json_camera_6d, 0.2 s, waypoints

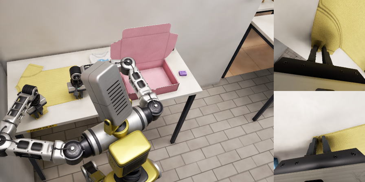R -352 34 1467, -9 63 77, -94 19 -27, 18. L -553 133 1360, -9 63 77, 62 -57 54, 18. Base. Camera 1196, 9 -63 -77
{"right": {"position": [-0.352, 0.034, 1.467], "rotation": [0.320, 0.752, -0.577, -0.943, 0.194, -0.271], "gripper": 0.018}, "left": {"position": [-0.553, 0.133, 1.360], "rotation": [-0.782, -0.524, 0.337, 0.616, -0.569, 0.545], "gripper": 0.018}, "base": [0.000, 0.000, 0.000]}

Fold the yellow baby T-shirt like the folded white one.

{"right": {"position": [-0.356, 0.037, 1.468], "rotation": [0.323, 0.747, -0.580, -0.942, 0.193, -0.276], "gripper": 0.010}, "left": {"position": [-0.554, 0.136, 1.363], "rotation": [-0.776, -0.536, 0.333, 0.623, -0.565, 0.541], "gripper": 0.010}, "base": [0.000, 0.000, 0.000]}
